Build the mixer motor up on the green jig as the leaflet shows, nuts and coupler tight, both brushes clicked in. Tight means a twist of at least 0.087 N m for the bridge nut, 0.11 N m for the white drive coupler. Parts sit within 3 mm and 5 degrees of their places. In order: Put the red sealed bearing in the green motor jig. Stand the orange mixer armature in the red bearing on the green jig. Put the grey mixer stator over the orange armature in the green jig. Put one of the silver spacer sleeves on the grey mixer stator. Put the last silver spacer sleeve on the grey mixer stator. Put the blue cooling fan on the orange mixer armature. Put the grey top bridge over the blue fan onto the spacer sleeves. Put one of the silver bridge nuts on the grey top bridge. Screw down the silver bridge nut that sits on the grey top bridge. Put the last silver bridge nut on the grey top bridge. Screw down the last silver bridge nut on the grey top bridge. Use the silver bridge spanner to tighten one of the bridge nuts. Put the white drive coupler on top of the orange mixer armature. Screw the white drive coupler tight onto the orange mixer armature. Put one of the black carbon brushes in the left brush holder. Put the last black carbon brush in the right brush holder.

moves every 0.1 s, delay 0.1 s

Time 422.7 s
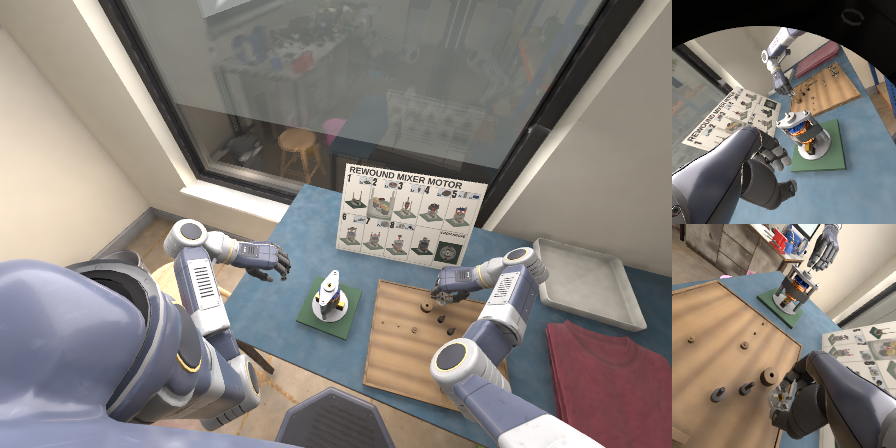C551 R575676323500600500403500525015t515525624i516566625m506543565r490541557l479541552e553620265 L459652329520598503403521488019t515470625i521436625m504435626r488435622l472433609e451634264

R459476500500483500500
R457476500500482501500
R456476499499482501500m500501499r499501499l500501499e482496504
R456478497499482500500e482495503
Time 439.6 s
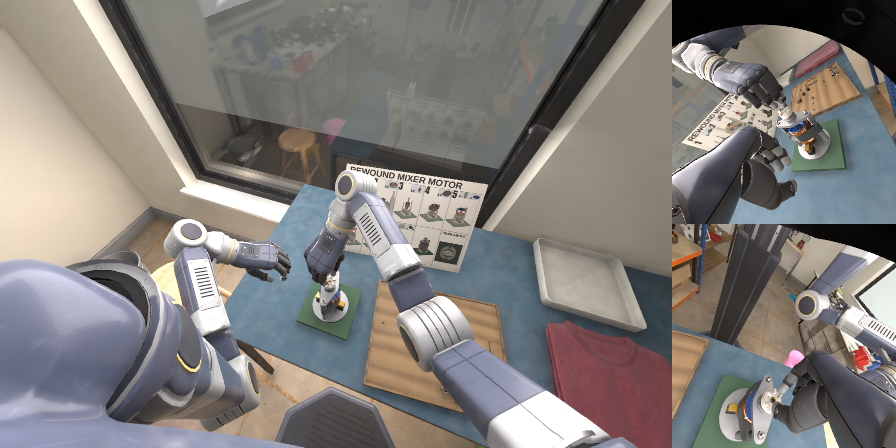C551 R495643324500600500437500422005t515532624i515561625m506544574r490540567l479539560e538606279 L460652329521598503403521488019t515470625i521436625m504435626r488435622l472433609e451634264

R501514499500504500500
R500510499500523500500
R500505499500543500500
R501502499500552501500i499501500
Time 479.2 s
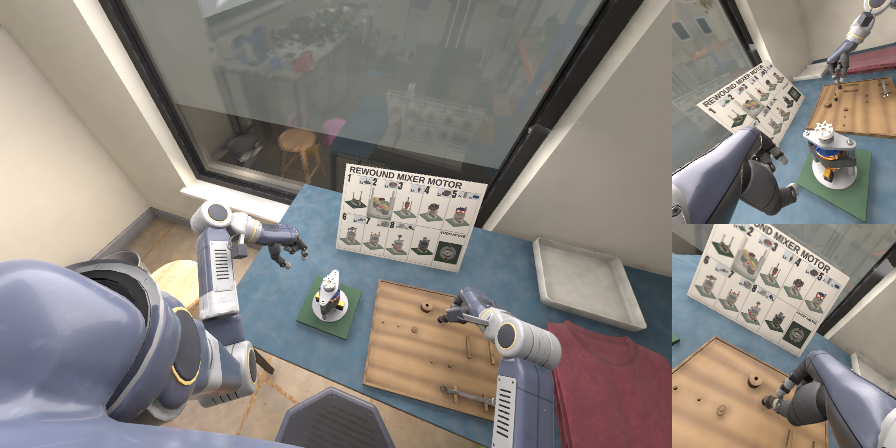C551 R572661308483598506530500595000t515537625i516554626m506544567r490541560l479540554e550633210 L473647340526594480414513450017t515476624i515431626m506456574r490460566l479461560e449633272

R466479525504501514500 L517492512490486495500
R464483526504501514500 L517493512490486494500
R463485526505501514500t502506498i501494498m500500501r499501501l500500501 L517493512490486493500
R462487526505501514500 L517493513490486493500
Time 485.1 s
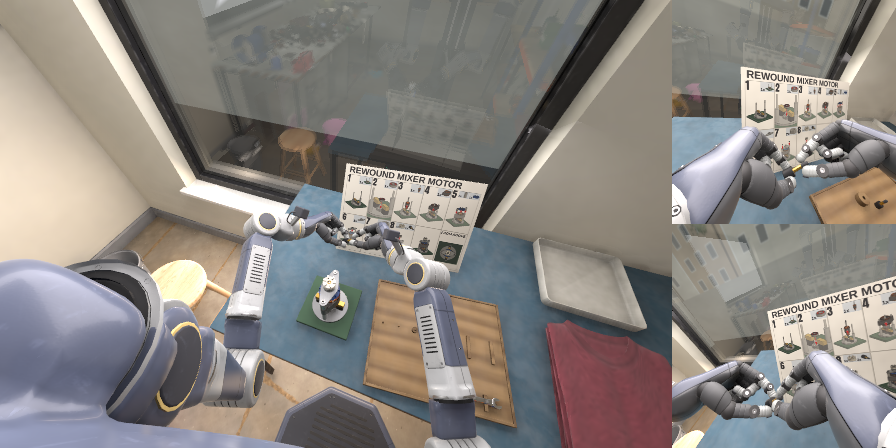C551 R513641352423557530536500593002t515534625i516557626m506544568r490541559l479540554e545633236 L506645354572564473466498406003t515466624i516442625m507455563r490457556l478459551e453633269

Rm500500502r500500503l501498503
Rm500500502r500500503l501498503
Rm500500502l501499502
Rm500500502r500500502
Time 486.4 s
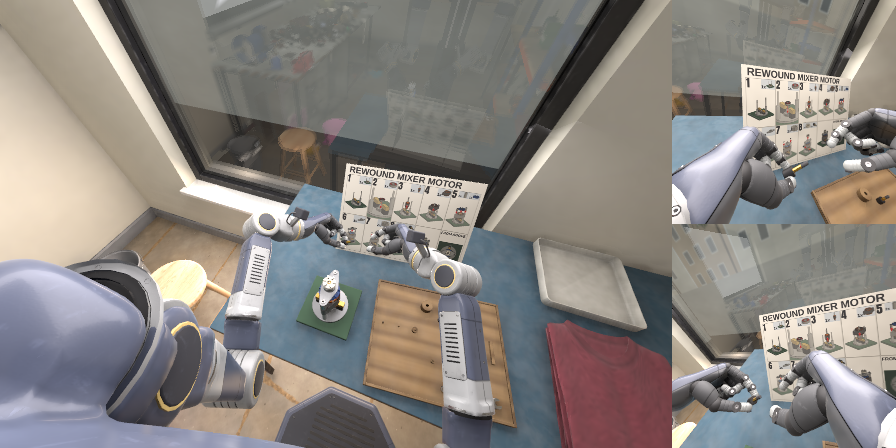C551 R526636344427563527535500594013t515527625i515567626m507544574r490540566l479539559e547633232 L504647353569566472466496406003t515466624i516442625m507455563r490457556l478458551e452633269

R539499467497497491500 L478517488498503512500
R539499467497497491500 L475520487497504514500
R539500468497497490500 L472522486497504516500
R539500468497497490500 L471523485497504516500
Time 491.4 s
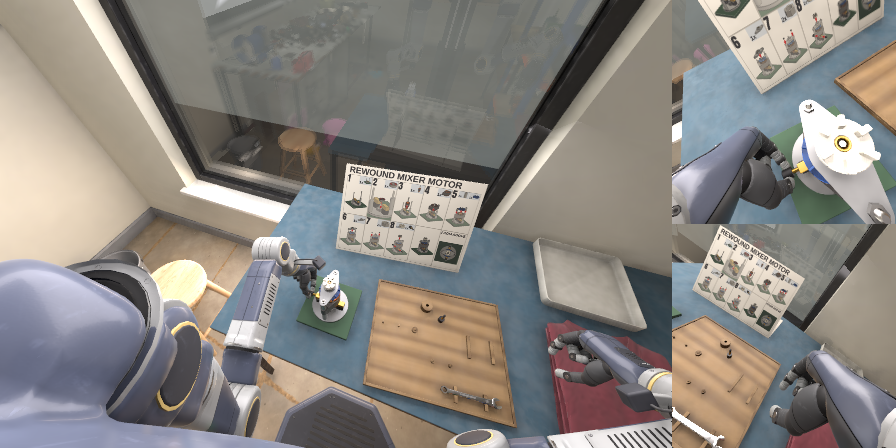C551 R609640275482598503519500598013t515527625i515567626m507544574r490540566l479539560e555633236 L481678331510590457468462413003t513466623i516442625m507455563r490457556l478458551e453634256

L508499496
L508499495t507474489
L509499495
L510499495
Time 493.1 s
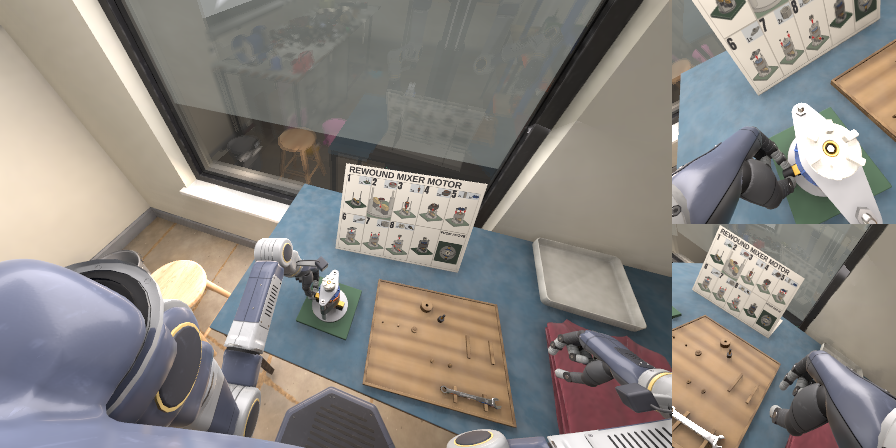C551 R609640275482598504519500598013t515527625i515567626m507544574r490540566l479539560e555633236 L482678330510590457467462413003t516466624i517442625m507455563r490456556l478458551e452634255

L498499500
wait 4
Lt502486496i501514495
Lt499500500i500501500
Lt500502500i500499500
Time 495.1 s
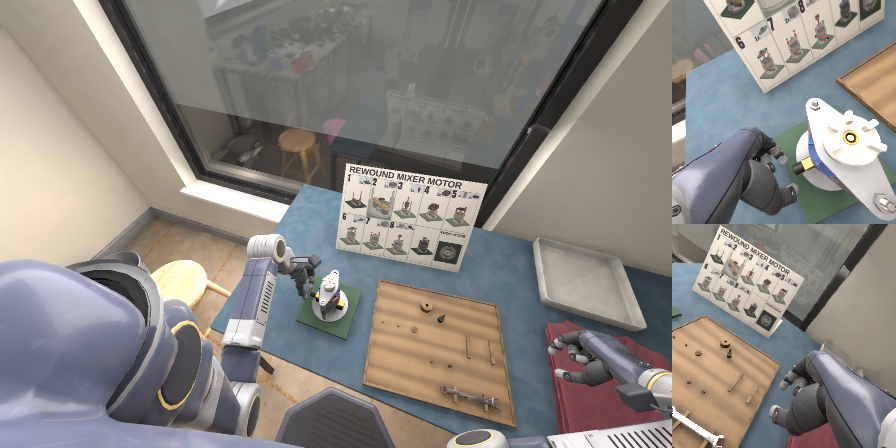C551 R609640275482598504519500598013t515527625i515567626m507544574r490540566l479539560e555633236 L478676332510590457467462413017t515476624i515431626m507457574r490460566l478461559e452634256

L475490508
L477482508501501500500
L484469506502502500500
L495459502503504501500
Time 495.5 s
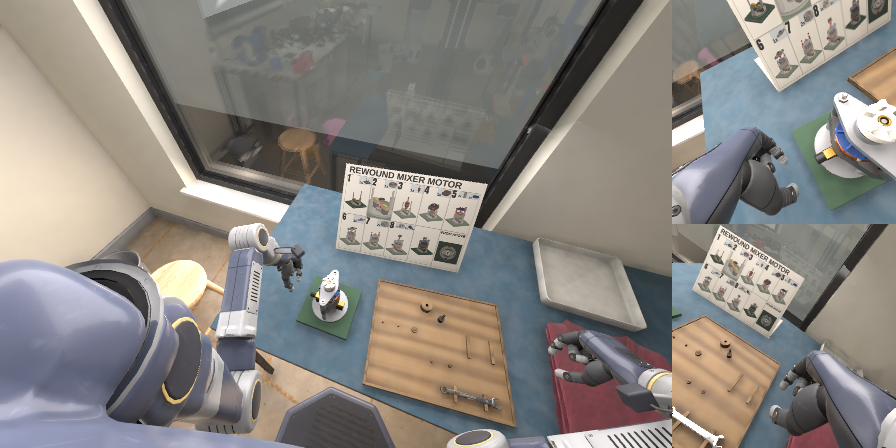C551 R609640275482598504519500598013t515527625i515567626m507544574r490540566l479539560e555633236 L468669335510590458467463413017t515476624i515431626m507457574r490460566l478461560e453634260

L507455498504505501500
L519455495504505501500
L529458493504505501500
L536465492504505500500
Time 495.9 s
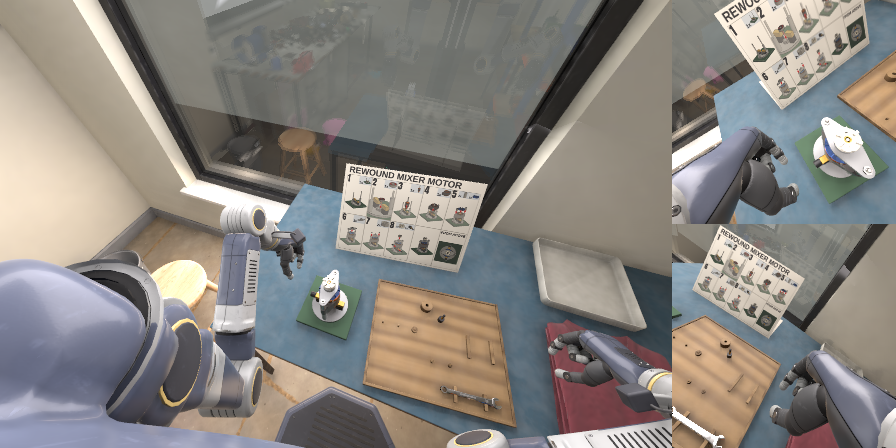C551 R609640275482598504519500598013t515527625i515567626m507544574r490540566l479539560e555633236 L473650335505593463461468414017t515476624i515431626m507457574r490460566l478461560e452634266

L541471491504505500500
L545477491504505500500
L547482490505505500500
L548487489505505500500
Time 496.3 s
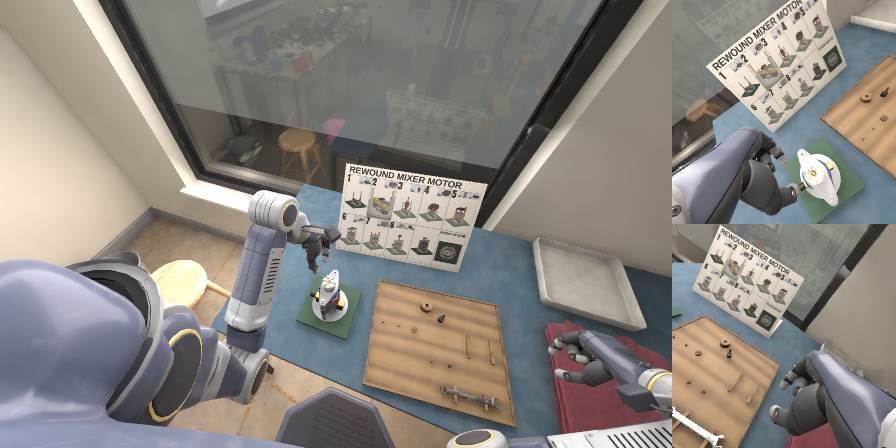C551 R609640275482598503519500598013t515527625i515567626m507544574r490540566l479539560e555633236 L492638331502595470455474415017t515476624i515431626m507457574r490460566l478461560e453633272

L548492489505505500500
L548496489504505499500e506496514
L549499489504505499500
L550502490505505499500
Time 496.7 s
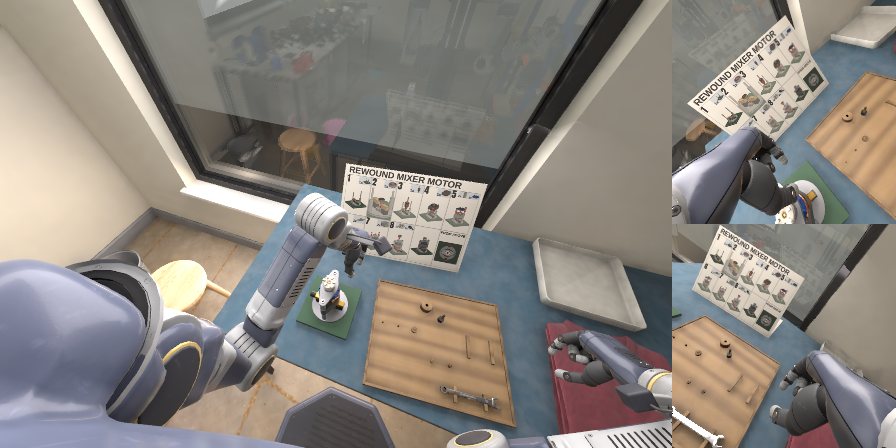C551 R609641275482598504519500598013t515527625i515567626m507544574r490540566l479539560e554633236 L514635327500597476448480417017t515476624i515431626m507457574r490460566l478461560e456632278

L550504491505505499500
L549506490505505499500
L549508489505505499500
L549511488505505499500
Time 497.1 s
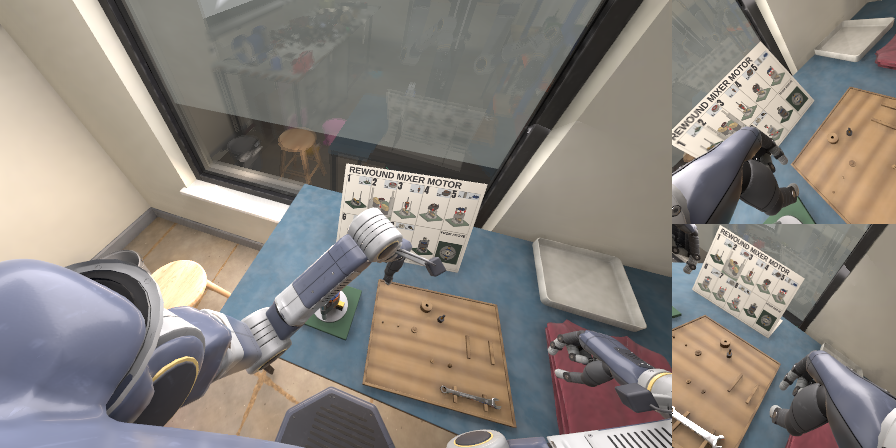C551 R609641275482598504519500598013t515527625i515567626m507544574r490540566l479539560e554633236 L536638322499599484441486420017t515476624i515431626m507457574r490460566l478461560e462629284

L547514487505505499500
L546517487505505498500
L545520489505505498500
L541523490504505498500
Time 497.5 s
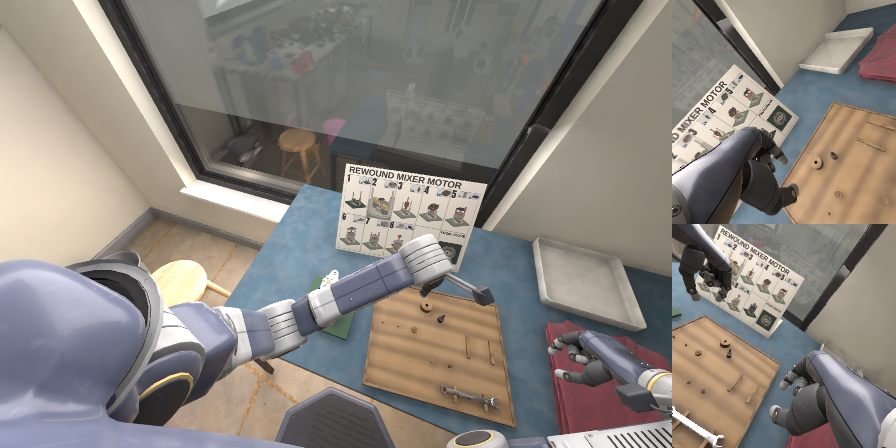C551 R609641275482598504519500598013t515527625i515567626m507544574r490540566l479539560e554633236 L558645317499600491435492424017t515476624i515431626m507457574r490460566l478461560e471626288

L535526490504505498500
L527528491504504499500
L519528494503503499500
L511526496503503498500
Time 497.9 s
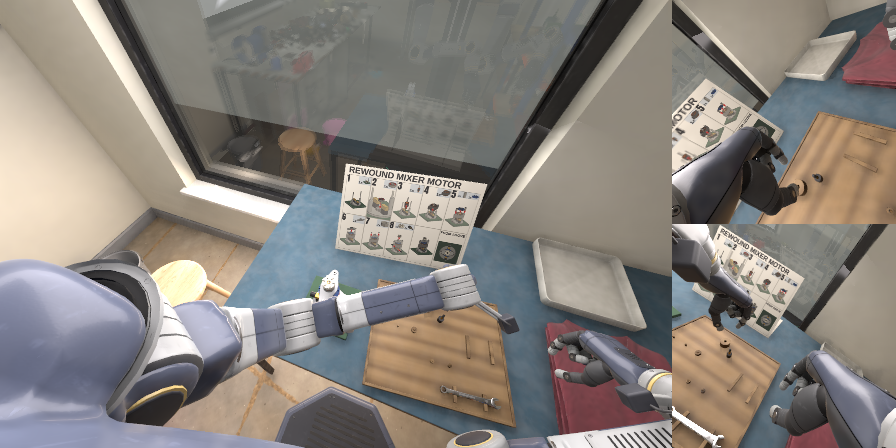C551 R608641275482598504519500598013t515527625i515567626m507544574r490540566l479539560e554633236 L573656313499600497430497429017t515476624i515431626m507457574r490460566l478461560e478624288

L504523498
L500518500501501499500
L498512500
L498507500
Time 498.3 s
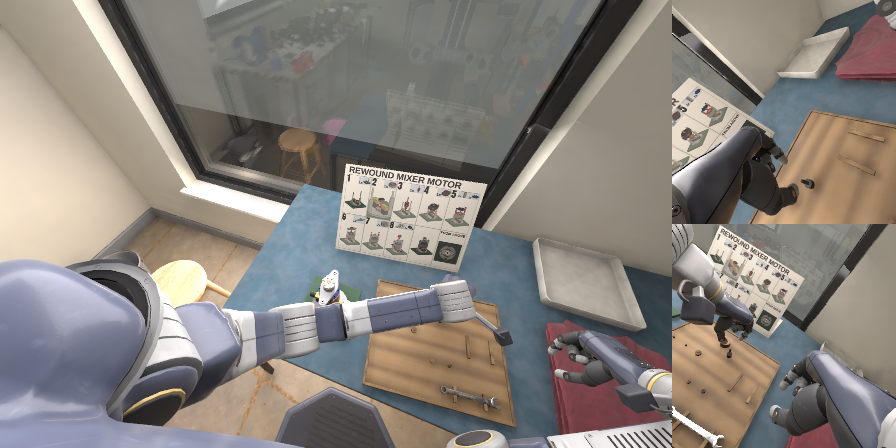C551 R608641275482598504519500598013t515527625i515567626m507544574r490540566l479539560e554633236 L576666312500600499428500431017t515476624i515431626m507457574r490460566l478461560e478624287

hold
hold
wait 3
L497499500
hold
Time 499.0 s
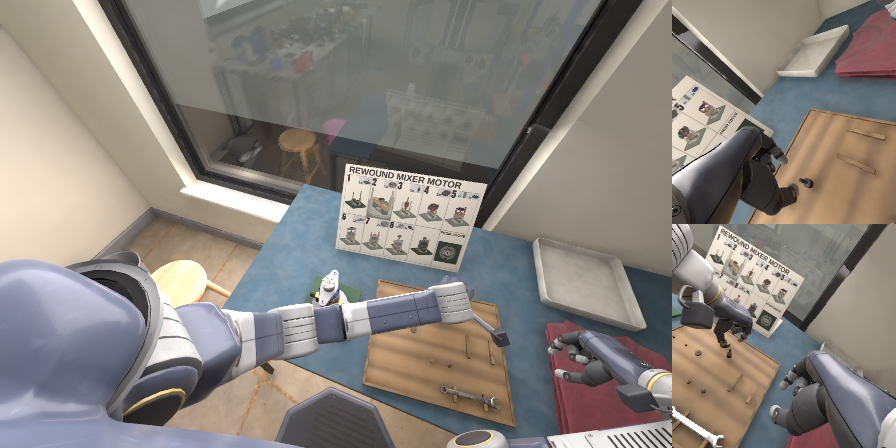C551 R609641275482598504519500598013t515527625i515567626m507544574r490540566l479539560e554633236 L575667312500600499428500431017t515476624i515431626m507457574r490460566l478461560e478625287

hold
hold
L499501499t500499500i500502500
L499503499t500492499i501509498m500500499r500500499l501500499
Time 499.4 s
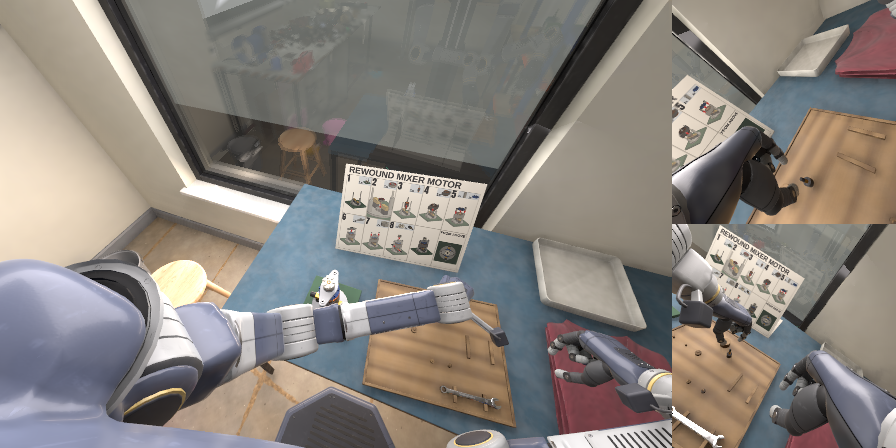C551 R609641275482598504519500598013t515527625i515567626m507544574r490540566l479539560e554633236 L575667312500600499428500431017t515476624i515431626m507457574r490460566l478461560e477625287

L498504499t500497500i500504500m500500501r500500501l501500500
L498505498t500494499i501507499m499500500r500500499l500500499
L498505498501500500500t501485496i502514496m500500498r500499498l500500498
L498505498t500499500i500502500m500499500r499500500l500500501
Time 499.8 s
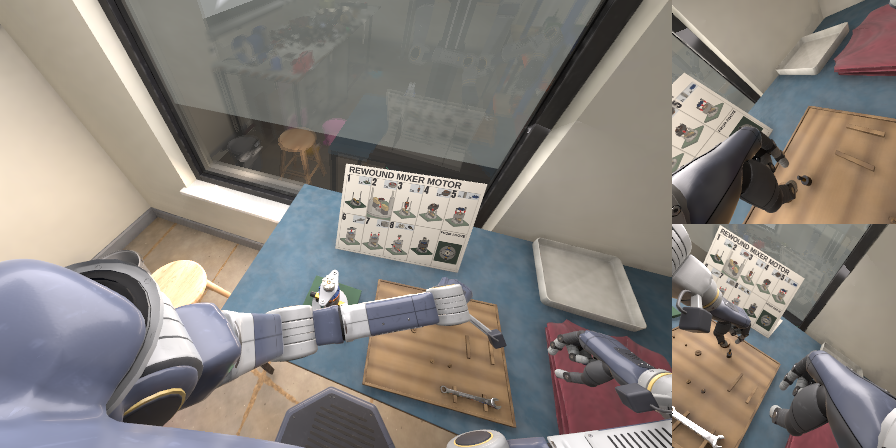C551 R609641275482598504519500598013t515527625i515567626m507544574r490540566l479539560e554633236 L575669312500600499428500431008t515471624i516437625m506457574r490460566l479461559e477625286

L498505499t500504501i499494501m500500501r500500501l500500501
L498505499t499509503
L498505499
L499505499
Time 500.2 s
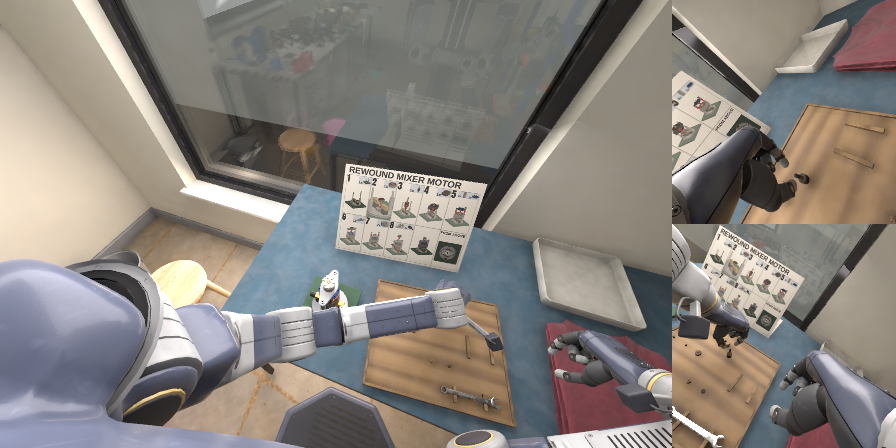C551 R609641275482598504519500598013t515527625i515567626m507544574r490540566l479539560e554633236 L574672312500600500428500431010t515471624i516436625m506457574r490460566l478461560e476625286

L499505499
L499505500
L498505500
L499504499
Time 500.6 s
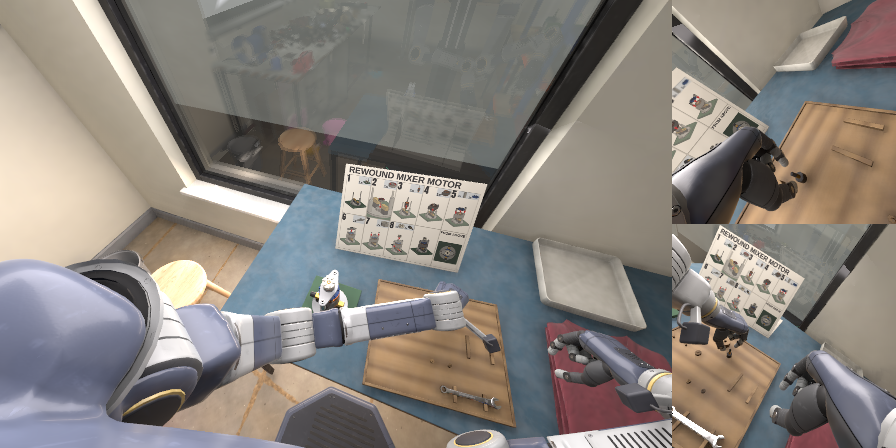C551 R609641275482598504519500598013t515527625i515567626m507544574r490540566l479539560e554633236 L574674312500600500428500431011t515472625i516435625m506457574r490460566l478461560e476626285

L499504499
L499504499
L499505499
L499505499
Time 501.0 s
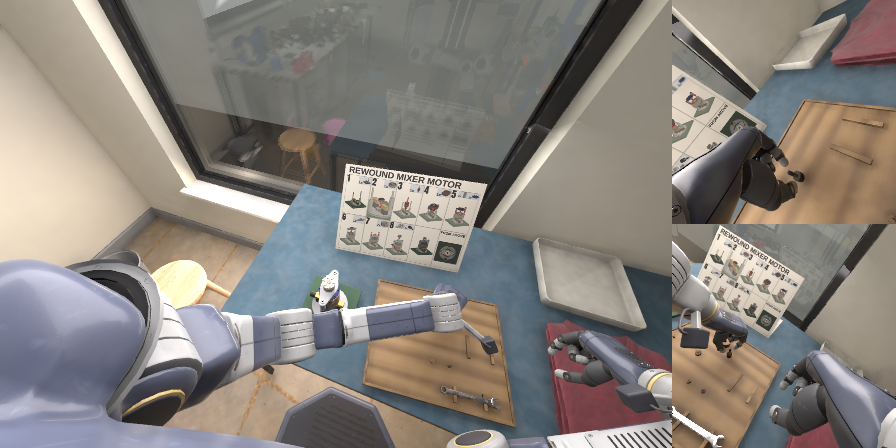C551 R609641275482598504519500598013t515527625i515567626m507544574r490540566l479539560e554633236 L574677312500600500428500431011t515472625i516435625m506457574r490460566l478461560e476626285

L499504500
L499502500
hold
hold
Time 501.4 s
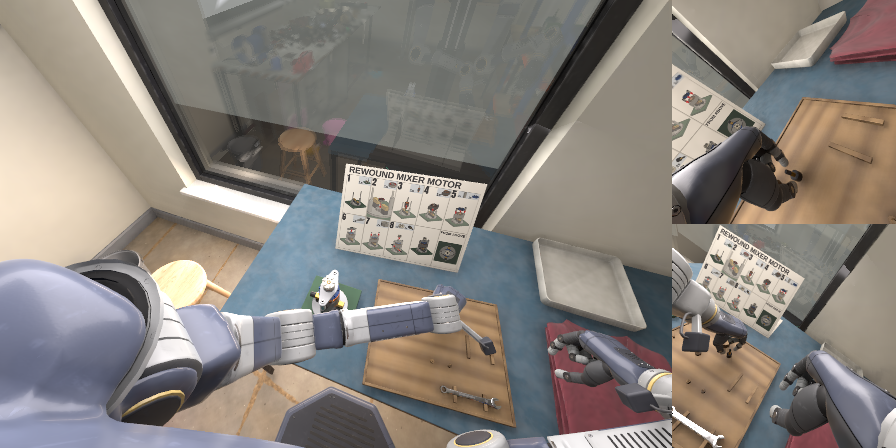C551 R609641275482598504519500598013t515527625i515567626m507544574r490540566l479539560e554633236 L574678312500600500428500431011t515472625i516435625m506457574r490460566l478461560e476626285

Rt500497500i500502500 Lt500493499i500503500
hold
Lt500494500i500504501
Lt500496500i500504500
Lt500497500i500505500
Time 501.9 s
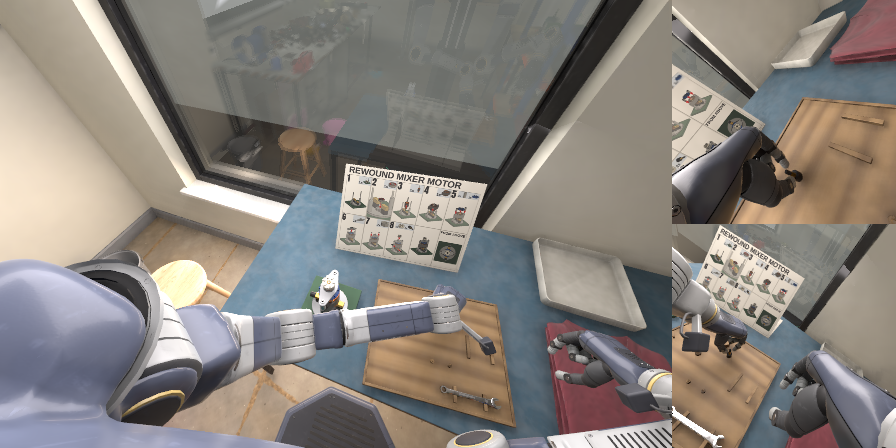C551 R609641275482598504519500598017t515524625i515569626m506544574r490540566l479539560e554633236 L574678312500600500428500431003t515466624i516438626m506457574r490460566l478461560e476626285

Lt500496500i501506500
Lt500496500
Lt500496500i501505500
Lt500499499i500503499
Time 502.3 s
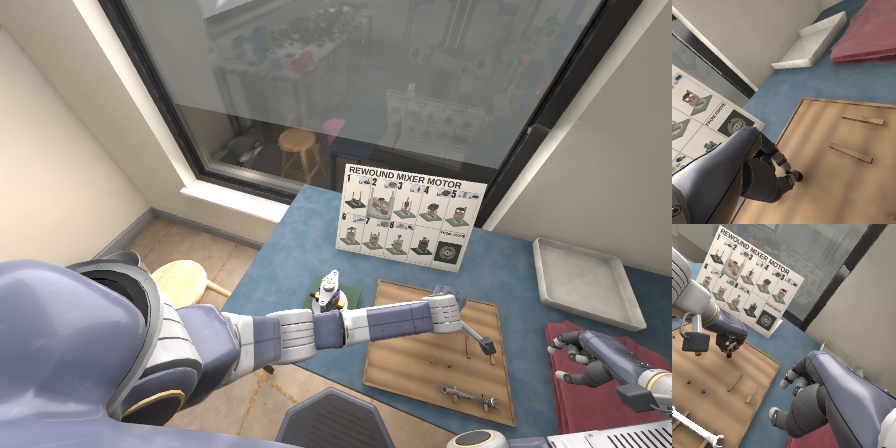C551 R609641275482598504519500598017t515524625i515569626m506544574r490540566l479539560e554633236 L574678312500600500428500431000t515462625i516443626m506457574r490460566l478461560e476626285

Lt500495498i500507497m500500499r500500499l500500499
Lt501491497i501510496m500500497r500500497l501500497
Lt501490497
Lm500500497r500500497
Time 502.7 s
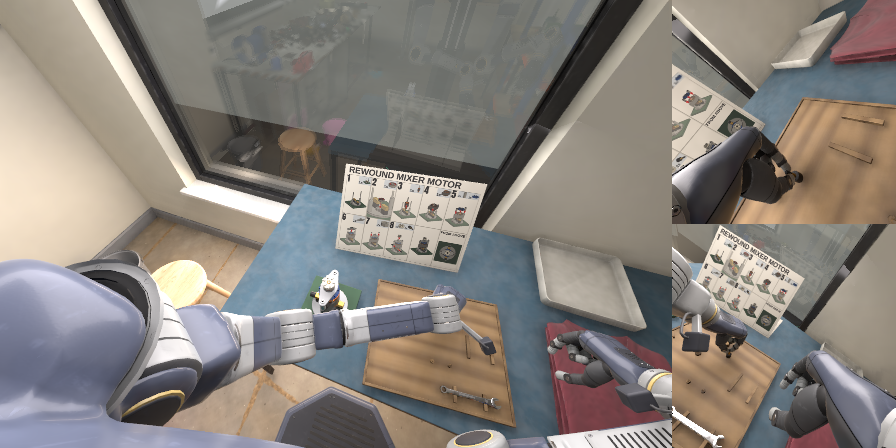C551 R609641275482598504519500598017t515524625i515569626m506544574r490540566l479539560e554633236 L574678312500600500428500431000t515462624i516445625m506457573r490460564l479461558e476626285

Lm500500497r500500497l501499497
Lm500500497
Lm500500497r500500497
Lm500500497r500500497l500500498
hold
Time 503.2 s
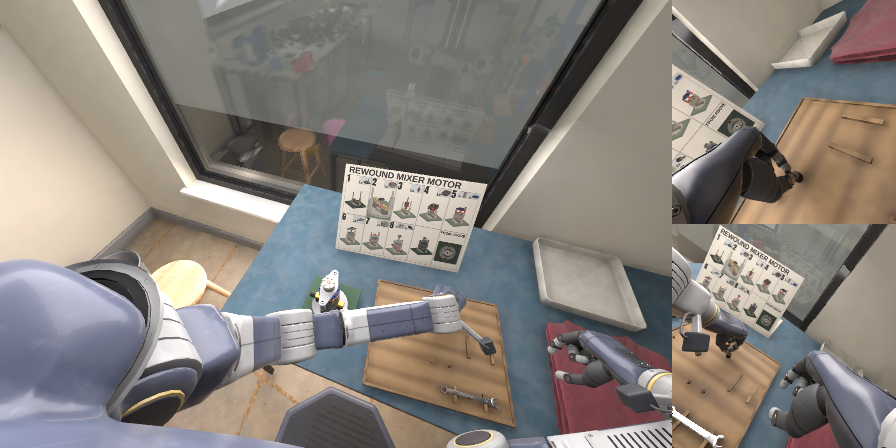C551 R609641275482598504519500598017t515524625i515569626m506544574r490540566l479539560e554633236 L574678312500600500428500431000t515462624i516445625m506456569r490460560l479460555e476626285

Lm500500497r500499497l500500498
hold
Lm500500497l500499499
hold
Lm500499498r499499499l500499499
hold
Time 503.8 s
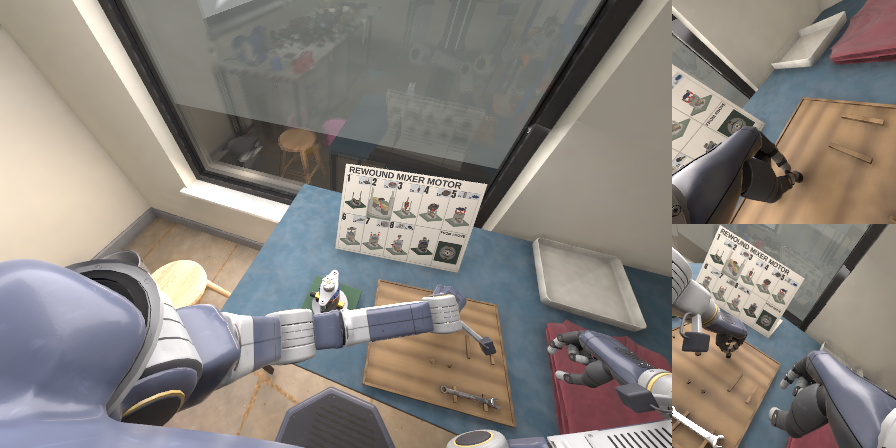C551 R609641275482598504519500598017t515524625i515569626m506544574r490540566l479539560e554633236 L574678312500600500428500431000t515462624i516445625m506456564r490459557l479459552e476626285

hold
Lr500498499l500499499
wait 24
L499499499
L499495499e500499504
R497499501500501500500 L498491499
R492499506500501503500 L498490500499499499500
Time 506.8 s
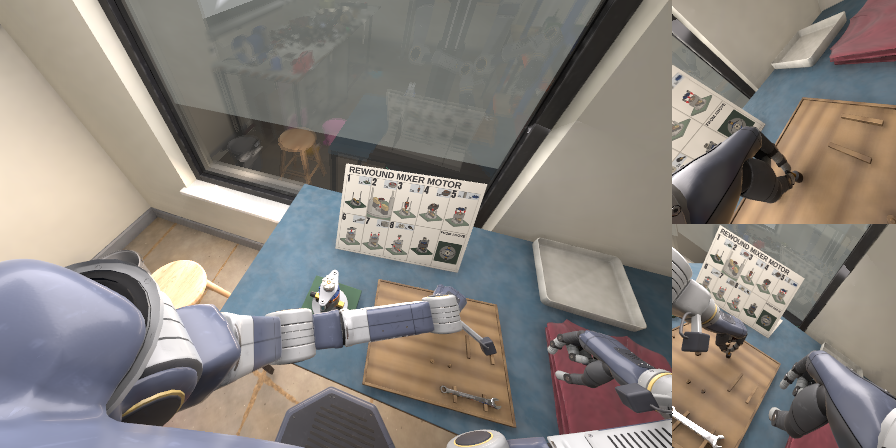C551 R608641275482598504519500598017t515524625i515569626m506544574r490540566l479539560e554633236 L574678311500600500428500431000t515462624i516445625m506455563r490457555l478458550e476626285

R485499511501501506500 L497490500498498498500
R478498518502502508500 L494488502496497496500t501490496
R472497523502503510500 L491485503494496494500
R467497527503503512500 L487483505492495491500
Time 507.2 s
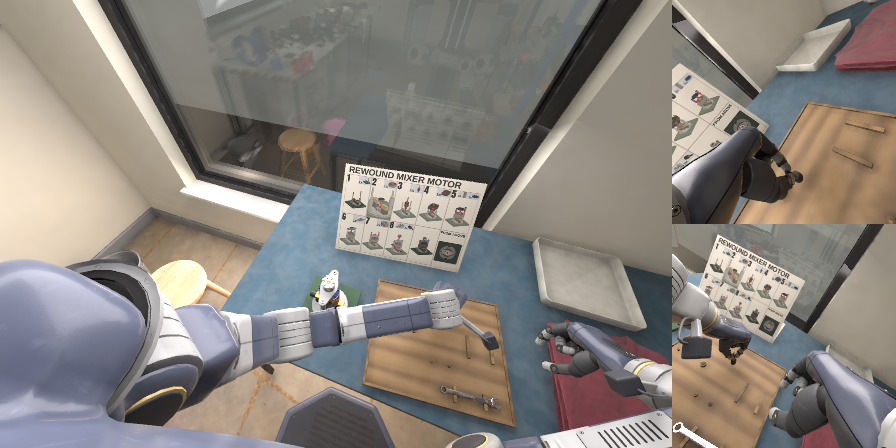C551 R602640280475597505521500598017t515524625i515569626m506544574r490540566l479539560e552633234 L573673312504600497430500429000t515461624i516445625m506455563r490457555l478458550e474626285

R464498530504504514500 L483481507491494490500
R463498532504504514500 L480480509491493489500
R464497531504504514500 L478480509490493487500
R464497530504504514500 L478479509490493487500
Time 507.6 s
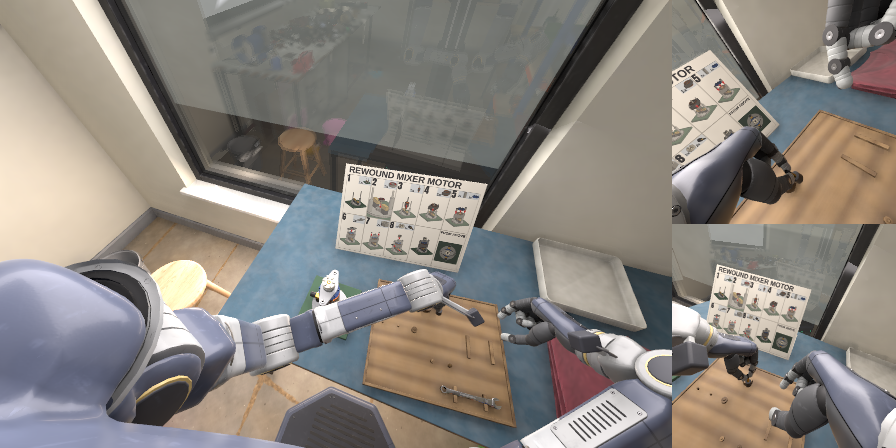C551 R587639294456589512526500597017t515524625i515569626m506544574r490540566l479539560e549634229 L568665315519597485437500422000t515461624i516445625m506455563r490457555l478458550e466630281

R465498530504504514500 L478479509491493487500
R467499528505503513500 L478480508491493487500
R470500525505503511500 L477482508491493486500
R474500522504503509500 L476483508492493486500
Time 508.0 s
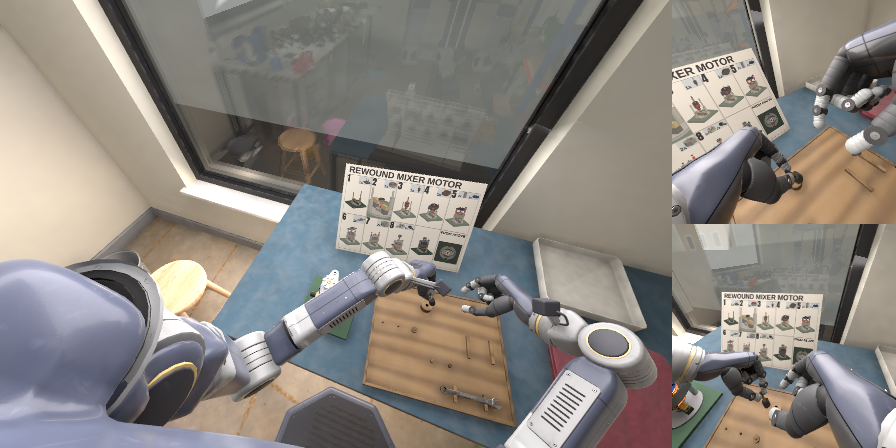C551 R572638308439577520531500595017t515524625i515569626m506544574r490540566l479539560e548634224 L559655319541588474446500416000t515461624i516445625m506455563r490457555l478458550e457633273

R478500520503503508500 L477483508493493486500
R482500516503502507500 L479484508493493487500
R486500512502501506500 L480486508494494488500
R491499508501501504500 L483487507495495489500
